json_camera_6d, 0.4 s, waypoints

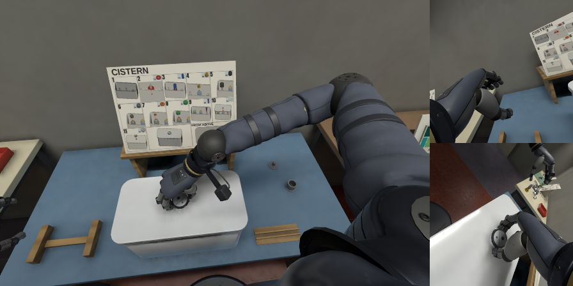R -100 164 557, -3 59 81, -92 30 -25, 45, tips 14 17 124, 24 77 125, 7 77 125, -10 42 56, -22 41 51. L -458 174 439, 4 3 100, 36 93 -4, 65, tips 15 -7 124, 21 -86 125, 4 -86 125, -12 -87 122, -28 -90 109. Base. Head -26 49. Camera 778, 0 -65 -76
{"right": {"position": [-0.100, 0.164, 0.557], "rotation": [0.389, 0.751, -0.534, -0.921, 0.298, -0.252], "gripper": 0.045, "thumb": [0.014, 0.017, 0.124], "index": [0.024, 0.077, 0.125], "middle": [0.007, 0.077, 0.125], "ring": [-0.010, 0.042, 0.056], "little": [-0.022, 0.041, 0.051]}, "left": {"position": [-0.458, 0.174, 0.439], "rotation": [0.932, -0.361, -0.025, 0.359, 0.932, -0.045], "gripper": 0.065, "thumb": [0.015, -0.007, 0.124], "index": [0.021, -0.086, 0.125], "middle": [0.004, -0.086, 0.125], "ring": [-0.012, -0.087, 0.122], "little": [-0.028, -0.090, 0.109]}, "base": [0.000, 0.000, 0.000], "head": [-0.452, 0.861]}

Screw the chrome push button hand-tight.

{"right": {"position": [-0.100, 0.164, 0.558], "rotation": [-0.262, 0.787, -0.559, -0.965, -0.197, 0.174], "gripper": 0.030, "thumb": [0.017, 0.038, 0.120], "index": [0.023, 0.066, 0.124], "middle": [0.006, 0.067, 0.123], "ring": [-0.010, 0.043, 0.056], "little": [-0.021, 0.041, 0.052]}, "left": {"position": [-0.458, 0.174, 0.439], "rotation": [0.932, -0.361, -0.024, 0.359, 0.932, -0.045], "gripper": 0.064, "thumb": [0.015, -0.007, 0.124], "index": [0.021, -0.086, 0.125], "middle": [0.004, -0.087, 0.125], "ring": [-0.012, -0.087, 0.122], "little": [-0.028, -0.091, 0.109]}, "base": [0.000, 0.000, 0.000], "head": [-0.449, 0.861]}
